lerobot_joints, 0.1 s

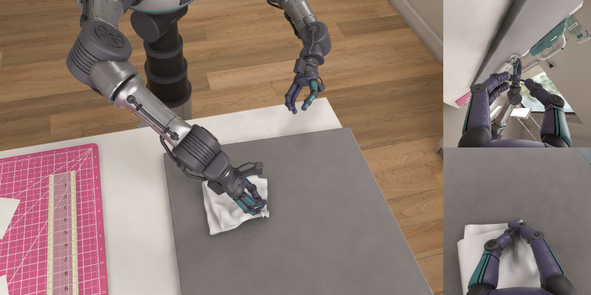R joints 110 53 38 64 -36 -23 41, 498 -364 887, 69 16 -71, 41 -89 20, 0, tips 0 -1 97, 8 -5 96, -8 6 98. L joints 73 1 103 47 132 34 -23, 466 -133 921, 23 -93 -29, 74 -3 67, 18, tips 0 15 96, 8 -14 97, -8 -14 97. Torso joints 274. Camera 583 -679 1510, -28 51 -82, 85 52 3
{"right_j1.pos": 110.4, "right_j2.pos": 53.0, "right_j3.pos": 38.0, "right_j4.pos": 64.5, "right_j5.pos": -36.4, "right_j6.pos": -23.1, "right_j7.pos": 40.8, "right_grip.pos": 0, "right_thumb_x.pos": 0.0, "right_thumb_y.pos": -1.0, "right_thumb_z.pos": 96.9, "right_index_x.pos": 7.6, "right_index_y.pos": -5.4, "right_index_z.pos": 95.5, "right_middle_x.pos": -7.6, "right_middle_y.pos": 6.2, "right_middle_z.pos": 98.2, "left_j1.pos": 72.9, "left_j2.pos": 0.9, "left_j3.pos": 103.4, "left_j4.pos": 46.6, "left_j5.pos": 131.7, "left_j6.pos": 34.4, "left_j7.pos": -23.4, "left_grip.pos": 22, "left_thumb_x.pos": 0.0, "left_thumb_y.pos": 15.0, "left_thumb_z.pos": 96.0, "left_index_x.pos": 7.6, "left_index_y.pos": -14.2, "left_index_z.pos": 97.0, "left_middle_x.pos": -7.6, "left_middle_y.pos": -14.2, "left_middle_z.pos": 97.0, "t1.pos": 273.7}

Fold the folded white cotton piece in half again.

{"right_j1.pos": 110.3, "right_j2.pos": 53.3, "right_j3.pos": 38.0, "right_j4.pos": 64.8, "right_j5.pos": -36.4, "right_j6.pos": -22.8, "right_j7.pos": 40.7, "right_grip.pos": 0, "right_thumb_x.pos": 0.0, "right_thumb_y.pos": 17.9, "right_thumb_z.pos": 83.9, "right_index_x.pos": 7.6, "right_index_y.pos": -15.3, "right_index_z.pos": 89.2, "right_middle_x.pos": -7.6, "right_middle_y.pos": -11.5, "right_middle_z.pos": 88.7, "left_j1.pos": 72.9, "left_j2.pos": 0.9, "left_j3.pos": 103.4, "left_j4.pos": 46.6, "left_j5.pos": 131.7, "left_j6.pos": 34.4, "left_j7.pos": -23.4, "left_grip.pos": 21, "left_thumb_x.pos": 0.0, "left_thumb_y.pos": 14.5, "left_thumb_z.pos": 96.6, "left_index_x.pos": 7.6, "left_index_y.pos": -13.9, "left_index_z.pos": 97.1, "left_middle_x.pos": -7.6, "left_middle_y.pos": -13.9, "left_middle_z.pos": 97.1, "t1.pos": 273.7}
